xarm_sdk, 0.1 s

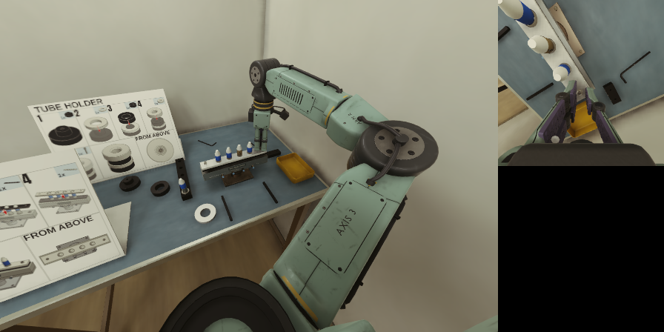R 723 -211 121, 0 0 -100, 91 -41 0, 15. Base. Head -16 43. Camera 236 -23 494, 70 -20 -68, -28 -96 0
arm.set_servo_cartesian([722.8, -211.2, 121.1, -179.9, 0.0, 65.6])
arm.set_gripper_position(106)
base.move(0.0, 0.0, 0.0)
head.move(-16.1, 42.9)

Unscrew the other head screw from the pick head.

arm.set_servo_cartesian([722.5, -212.1, 121.1, -179.9, 0.0, 35.6])
